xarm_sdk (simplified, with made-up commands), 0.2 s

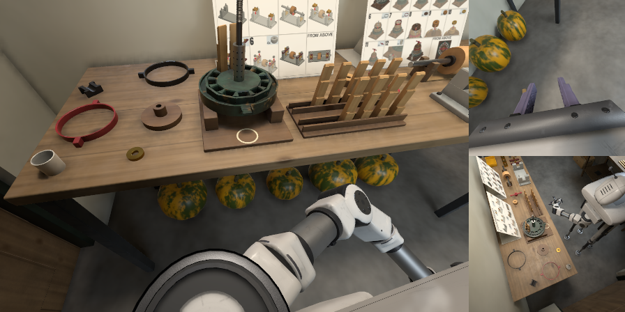R 229 -673 441, 32 -62 -72, -89 -46 1, 44. Base. Camera 245 -20 1208, 63 -17 -76, -26 -96 0
arm.set_servo_cartesian([228.6, -672.8, 441.5, 179.5, -44.2, -62.4])
arm.set_gripper_position(337)
base.move(0.0, 0.0, 0.0)

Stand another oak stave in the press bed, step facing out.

arm.set_servo_cartesian([228.6, -672.7, 418.5, 179.5, -44.2, -62.4])
base.move(0.0, 0.1, 0.0)
